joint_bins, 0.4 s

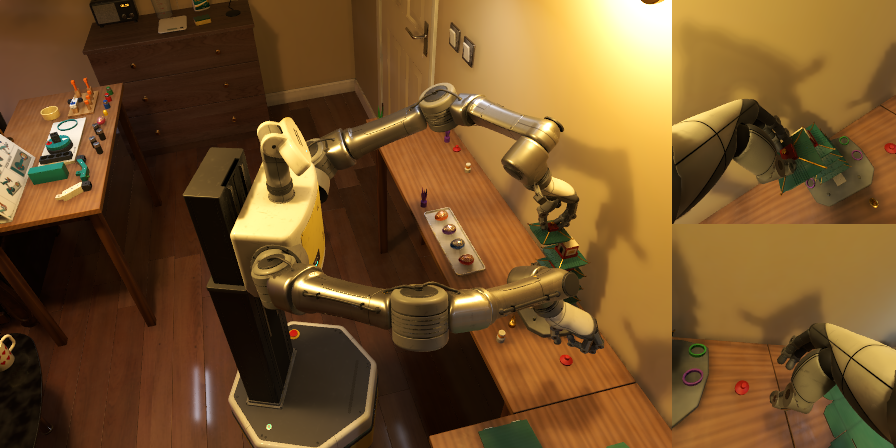R joints 105 52 -107 78 -103 50 -106, 778 -191 911, 9 4 -99, 97 -25 8, 44, tips 14 21 134, 26 81 135, 7 81 135, -11 44 71. L joints 110 37 -78 65 -104 89 -110, 729 33 1082, -1 0 -100, -93 -35 1, 19, tips 15 -32 134, 26 -67 135, 6 -67 135, -11 -46 60. Torso joints 585. Base. Camera 424 -972 1995, -17 71 -68, 98 16 -8

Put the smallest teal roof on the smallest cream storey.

128 128 128 129 128 128 129 108 128 128 128 128 128 128 128 128 128 128 128 128 123 110 126 88 124 117 110 10 128 128 128 128 128 128 128 128 128 128 128 128 128 128 128 128
